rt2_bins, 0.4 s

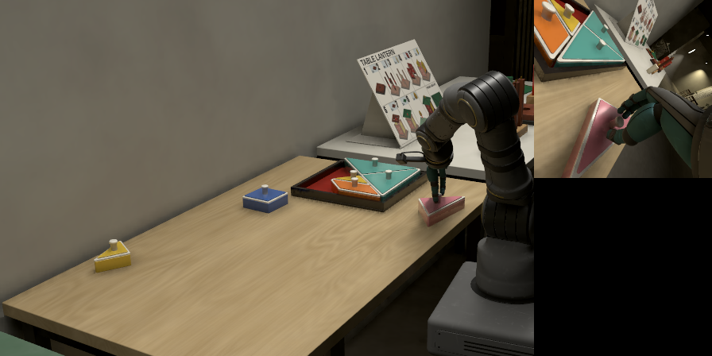R 278 -253 853, -3 -7 -100, 15 -99 6, 32, tips 13 17 105, 17 61 105, 3 61 105. Base. Camera -189 1501 1497, 44 -84 -31, -89 -45 -4

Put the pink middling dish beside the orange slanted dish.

0 129 128 126 128 128 128 176 128 132 128 128 126 128 128 125 128 128 128 128
